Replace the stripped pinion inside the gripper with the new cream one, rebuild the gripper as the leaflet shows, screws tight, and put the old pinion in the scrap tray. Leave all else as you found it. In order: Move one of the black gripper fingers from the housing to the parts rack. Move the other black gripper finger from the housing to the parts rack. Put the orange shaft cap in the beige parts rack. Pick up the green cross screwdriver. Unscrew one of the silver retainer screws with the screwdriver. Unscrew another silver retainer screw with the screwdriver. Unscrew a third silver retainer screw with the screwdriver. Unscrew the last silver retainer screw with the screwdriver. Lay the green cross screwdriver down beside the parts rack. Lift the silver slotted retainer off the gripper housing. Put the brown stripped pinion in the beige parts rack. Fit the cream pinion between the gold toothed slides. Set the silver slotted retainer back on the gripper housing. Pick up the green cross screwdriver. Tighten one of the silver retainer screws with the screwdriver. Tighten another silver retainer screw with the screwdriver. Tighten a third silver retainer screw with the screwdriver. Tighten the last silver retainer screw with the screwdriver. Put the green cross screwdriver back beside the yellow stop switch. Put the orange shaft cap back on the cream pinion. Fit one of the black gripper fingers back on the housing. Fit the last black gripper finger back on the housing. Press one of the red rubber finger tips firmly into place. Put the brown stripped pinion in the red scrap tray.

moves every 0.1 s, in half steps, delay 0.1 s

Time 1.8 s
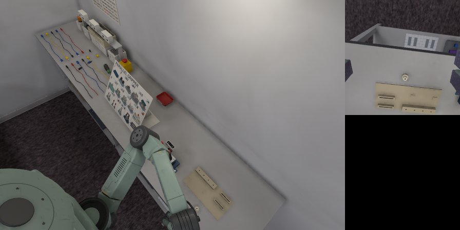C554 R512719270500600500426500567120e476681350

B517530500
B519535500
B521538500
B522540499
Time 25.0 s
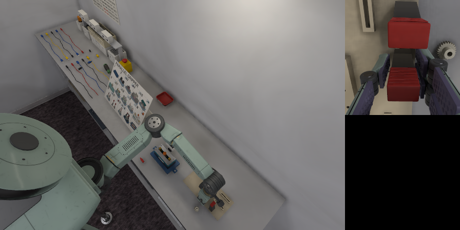C554 R548767314500600500424500435033e485700379

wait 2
R500476500
R500450500
R500422500
R499410502
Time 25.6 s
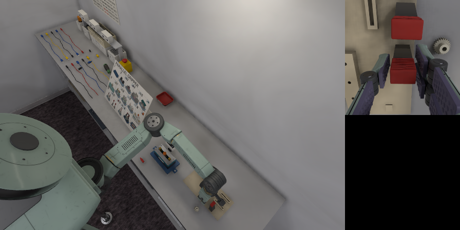C554 R548760314500600500424500435033e485697378

R498406503502504501500
R494412508502508501500
R485426517500514500500
R476440527500520500500
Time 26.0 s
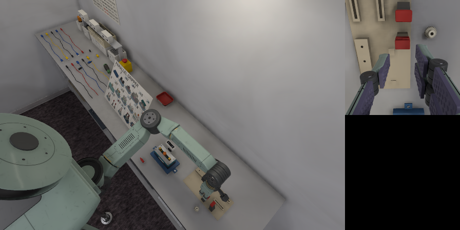C554 R547741315500600500422500438033e483689377

R464452536500528500500
R459466542499534502497
R458480544499538502500
R458490544502538501497
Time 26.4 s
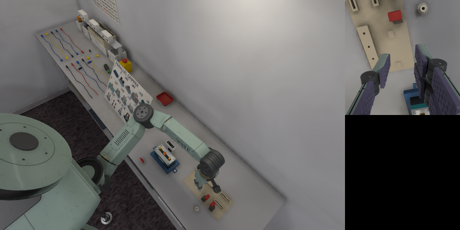C554 R540732323500600499410500456030e475685382

R458496544502536501500
R457500545502536501500
R457500545499538502500
R457500545499538502500
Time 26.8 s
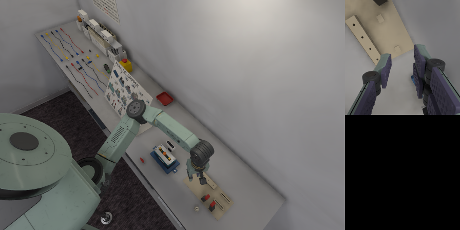C554 R531731332500600500402500481029e466688390

R456500547500538500500
R456500547502536501500e441496526
R456500547500538503500e439492522
R457500543500538503497e445502522
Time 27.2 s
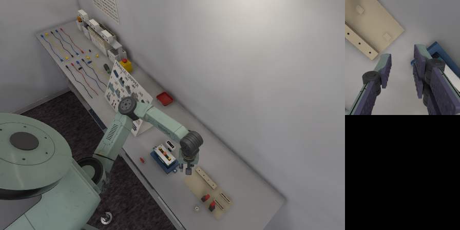C554 R522731342500600500400500509029e455691397

R455502544499538502500e437496518
R456500547500538500500e433494518
R456500547500538500500e435498514
R457500545500538500500e433494511
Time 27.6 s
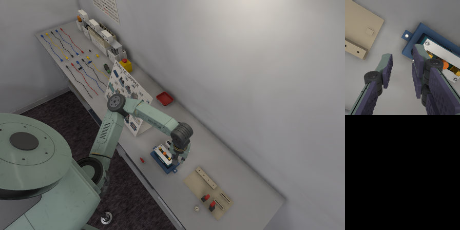C554 R513731351500600500407500536026e442690401

R456502547502538501500e436502510
R454502546502538501500e436500506
R455508544499538502500e433498503
R458512544499536502500e439510505
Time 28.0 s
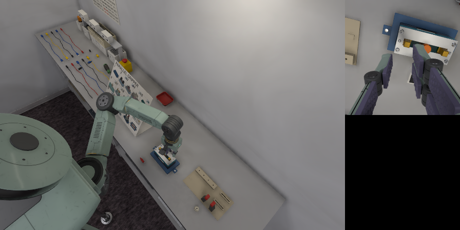C554 R504732361500600500420500560026e428691403

R465518538500530500500e454522506
R473524530500524500500e459512502
R483530517502514501500e468492496
R491534509502508501500e480494497
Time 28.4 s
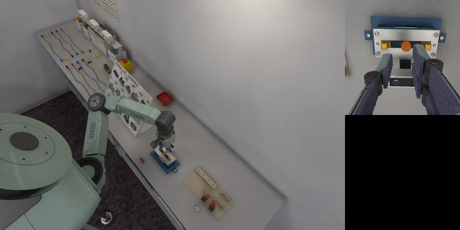C554 R497736368500600500434500575026e417693404

R498540503
R499540502
R498526499
R500510500
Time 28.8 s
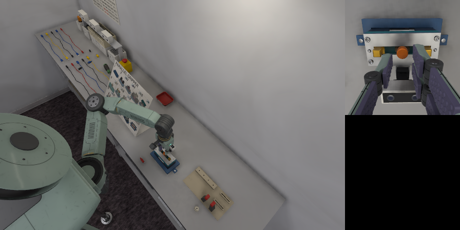C554 R496744369500600500436500577026e414694405

hold
hold
R502518501500498500500
R503536502
R502546501500498500500
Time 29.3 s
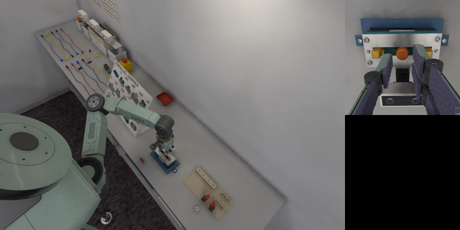C554 R496745369500600500435500576026e414695405

R500540500
R500524500
hold
hold
